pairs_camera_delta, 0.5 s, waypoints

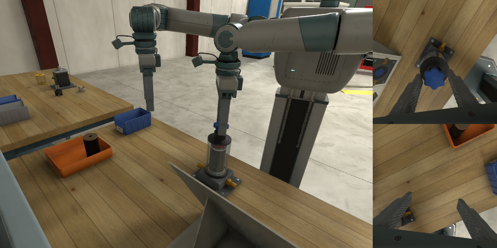R -131 -79 762, -2 89 46, -22 -45 86, 102. L 109 6 680, -2 89 46, 7 -46 88, 57. Base. Camera 536, 2 -89 -46

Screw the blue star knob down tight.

R: position x=+0 y=+0 z=+0 | L: position x=+0 y=+0 z=+0 rotation rx=+1.3 ry=-63.1 rz=-32.5 | base forward=+0 left=+0 turn_left=+0.0
